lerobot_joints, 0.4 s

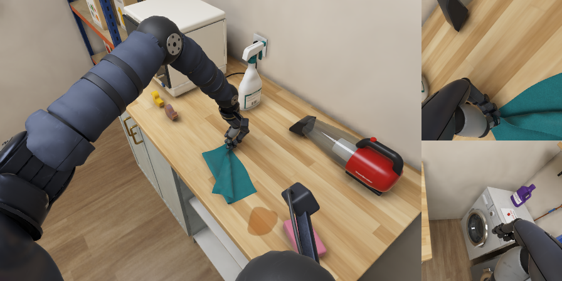R joints 111 7 -92 89 -106 86 -97, 546 74 1253, 0 0 -100, 100 0 0, 96, tips 15 -12 123, 21 106 124, 4 106 125, -13 107 122, -28 104 102. L joints -56 120 -23 73 -10 23 161, 341 667 928, -38 -22 -90, -73 -53 43, 0, tips 15 -42 124, 21 -51 126, 7 -50 127, -12 -47 122, -28 -48 109. Torso joints 818. Camera 410 14 1651, -14 67 -73, 99 15 -5
{"right_j1.pos": 110.8, "right_j2.pos": 6.9, "right_j3.pos": -91.9, "right_j4.pos": 88.9, "right_j5.pos": -106.0, "right_j6.pos": 85.9, "right_j7.pos": -97.2, "right_grip.pos": 100, "right_thumb_x.pos": 14.9, "right_thumb_y.pos": -12.0, "right_thumb_z.pos": 123.1, "right_index_x.pos": 21.1, "right_index_y.pos": 105.6, "right_index_z.pos": 124.2, "right_middle_x.pos": 3.9, "right_middle_y.pos": 106.3, "right_middle_z.pos": 125.3, "right_ring_x.pos": -12.6, "right_ring_y.pos": 106.7, "right_ring_z.pos": 121.6, "right_little_x.pos": -28.2, "right_little_y.pos": 104.3, "right_little_z.pos": 102.2, "left_j1.pos": -55.7, "left_j2.pos": 120.5, "left_j3.pos": -23.0, "left_j4.pos": 72.8, "left_j5.pos": -9.7, "left_j6.pos": 23.1, "left_j7.pos": 160.7, "left_grip.pos": 0, "left_thumb_x.pos": 14.9, "left_thumb_y.pos": -41.6, "left_thumb_z.pos": 124.3, "left_index_x.pos": 21.0, "left_index_y.pos": -51.1, "left_index_z.pos": 125.8, "left_middle_x.pos": 7.1, "left_middle_y.pos": -49.9, "left_middle_z.pos": 127.1, "left_ring_x.pos": -12.3, "left_ring_y.pos": -47.4, "left_ring_z.pos": 121.8, "left_little_x.pos": -27.9, "left_little_y.pos": -48.4, "left_little_z.pos": 109.2, "t1.pos": 817.8}

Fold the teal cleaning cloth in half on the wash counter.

{"right_j1.pos": 110.8, "right_j2.pos": 6.9, "right_j3.pos": -91.9, "right_j4.pos": 88.9, "right_j5.pos": -106.0, "right_j6.pos": 85.9, "right_j7.pos": -97.2, "right_grip.pos": 100, "right_thumb_x.pos": 14.9, "right_thumb_y.pos": -12.0, "right_thumb_z.pos": 123.1, "right_index_x.pos": 21.1, "right_index_y.pos": 105.6, "right_index_z.pos": 124.3, "right_middle_x.pos": 3.9, "right_middle_y.pos": 106.3, "right_middle_z.pos": 125.3, "right_ring_x.pos": -12.6, "right_ring_y.pos": 106.7, "right_ring_z.pos": 121.6, "right_little_x.pos": -28.2, "right_little_y.pos": 104.3, "right_little_z.pos": 102.2, "left_j1.pos": -55.7, "left_j2.pos": 120.5, "left_j3.pos": -23.0, "left_j4.pos": 72.9, "left_j5.pos": -9.8, "left_j6.pos": 23.1, "left_j7.pos": 160.7, "left_grip.pos": 0, "left_thumb_x.pos": 19.6, "left_thumb_y.pos": -76.3, "left_thumb_z.pos": 105.4, "left_index_x.pos": 19.1, "left_index_y.pos": -30.6, "left_index_z.pos": 116.0, "left_middle_x.pos": 4.7, "left_middle_y.pos": -36.4, "left_middle_z.pos": 119.6, "left_ring_x.pos": -12.3, "left_ring_y.pos": -47.8, "left_ring_z.pos": 121.8, "left_little_x.pos": -27.8, "left_little_y.pos": -48.4, "left_little_z.pos": 109.2, "t1.pos": 817.8}
